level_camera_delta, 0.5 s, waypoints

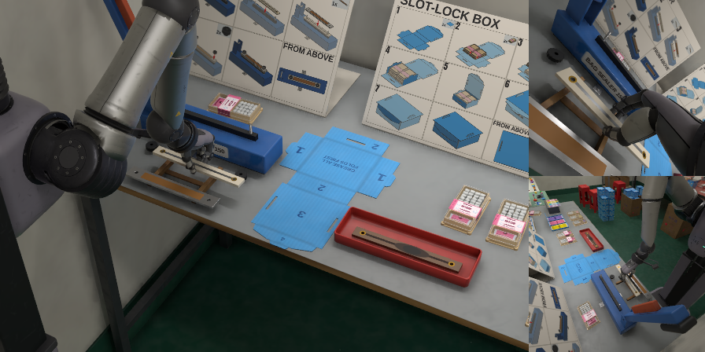R -173 1189 1371, 0 100 0, 53 0 85, 18, tips 11 24 104, 19 55 105, 5 55 105, -8 36 47. Camera 1239, -2 67 75, 100 3 0

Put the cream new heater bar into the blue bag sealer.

R506433524500498500485t503526489i498486495m499487494r500500500
